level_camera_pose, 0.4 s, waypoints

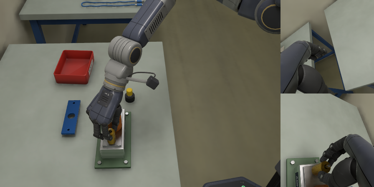R -91 641 477, 0 100 0, -54 0 -84, 16, tips 16 29 124, 24 60 126, 5 59 125, -10 42 56, -22 42 51. L 115 484 78, 0 100 0, 98 0 18, 96, tips 15 12 123, 21 -106 124, 4 -106 125, -13 -107 122, -28 -104 102. Base. Camera 760, -1 71 70, 100 1 0
R477660369500600500446500416016t500500500i500500500m500500500r500500500l500500500 L529621269500600500598500518096t500500500i500500500m500500500r500500500l500500500 B500500500

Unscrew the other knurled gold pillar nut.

R477660369500600500502500400001t501526490i497485494m500488494
